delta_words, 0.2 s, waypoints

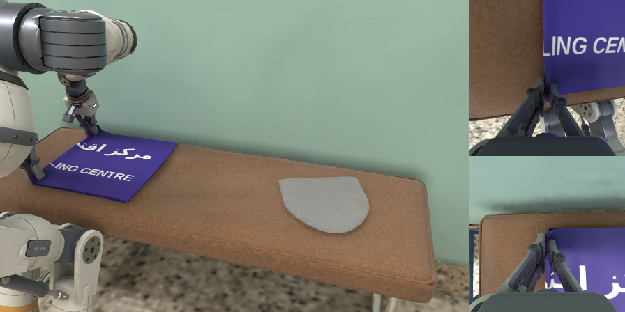R -458 629 1255, 0 93 38, 95 13 -30, 4. L -543 636 1010, 19 98 -6, 93 -20 -29, 8. Camera 664, 0 50 86, 100 1 0

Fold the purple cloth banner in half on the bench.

R away 1 tipaway 0 open 26 L away 1 tipaway 0 open 22
